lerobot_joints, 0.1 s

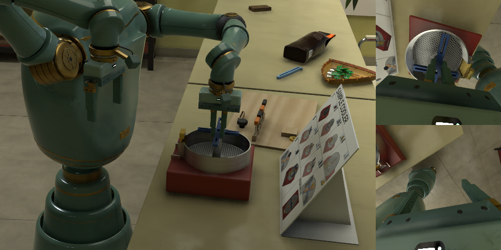R joints 30 141 -5 136 164 -85 50, 280 -338 310, 0 0 -100, 0 -100 0, 110. L joints 103 4 -92 85 129 -108 40, 464 -44 163, 0 0 -100, -97 -25 0, 14. Torso joints 295. Base. Camera 958 -1521 897, -33 84 -42, 92 39 5
{"right_j1.pos": 29.7, "right_j2.pos": 141.1, "right_j3.pos": -5.4, "right_j4.pos": 136.3, "right_j5.pos": 163.8, "right_j6.pos": -84.5, "right_j7.pos": 49.6, "right_grip.pos": 100, "left_j1.pos": 102.9, "left_j2.pos": 4.2, "left_j3.pos": -91.8, "left_j4.pos": 85.0, "left_j5.pos": 128.7, "left_j6.pos": -108.1, "left_j7.pos": 39.9, "left_grip.pos": 13, "t1.pos": 295.2, "forward.pos": 0.0, "left.pos": 0.0, "turn_left.pos": 0.0}

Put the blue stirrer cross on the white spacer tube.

{"right_j1.pos": 29.6, "right_j2.pos": 141.1, "right_j3.pos": -5.4, "right_j4.pos": 136.3, "right_j5.pos": 163.8, "right_j6.pos": -84.6, "right_j7.pos": 49.6, "right_grip.pos": 100, "left_j1.pos": 101.5, "left_j2.pos": 4.1, "left_j3.pos": -91.0, "left_j4.pos": 84.9, "left_j5.pos": 127.6, "left_j6.pos": -108.9, "left_j7.pos": 40.4, "left_grip.pos": 0, "t1.pos": 295.0, "forward.pos": 0.0, "left.pos": -0.1, "turn_left.pos": 0.0}
